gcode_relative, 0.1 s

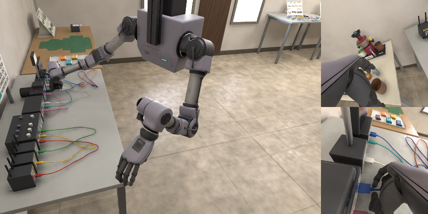R 359 -738 29, 42 4 -91, -68 -65 -34, 2, tips 15 34 108, 22 59 110, 5 44 74, -11 40 66, -27 38 59. L 521 322 263, 0 0 -100, -100 0 0, 96, tips 15 12 123, 26 -106 124, 5 -106 125, -16 -106 122, -40 -102 103. Base. Camera 863 721 897, -62 -53 -57, -68 73 6

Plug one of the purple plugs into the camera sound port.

T1 G91 G1 X0.0 Y0.0 Z3.0 A0.0 B0.0 C0.0 S2.0
